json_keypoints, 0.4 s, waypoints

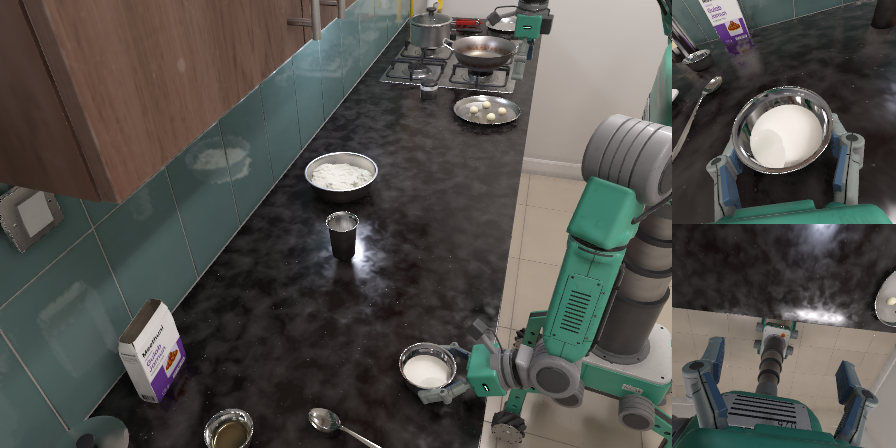R 401 6 1190, 0 0 -100, 0 -100 0, 116. L 391 694 883, 88 8 -47, 9 -100 0, 88. Base. Camera 265 1264 1669, 37 -70 -61, -90 -43 -5
{"right": {"points": [401.5, 5.9, 1310.3, 401.3, 73.6, 1190.2, 401.3, -62.4, 1190.5]}, "left": {"points": [285.4, 684.2, 939.1, 395.9, 639.8, 883.0, 386.3, 747.2, 882.8]}, "base": [0.0, 0.0, 0.000]}

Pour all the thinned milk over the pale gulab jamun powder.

{"right": {"points": [401.4, 5.6, 1310.4, 401.2, 73.4, 1190.3, 401.2, -62.6, 1190.5]}, "left": {"points": [302.4, 666.4, 984.4, 411.1, 624.2, 927.5, 404.9, 722.3, 928.0]}, "base": [0.0, -0.2, 0.000]}
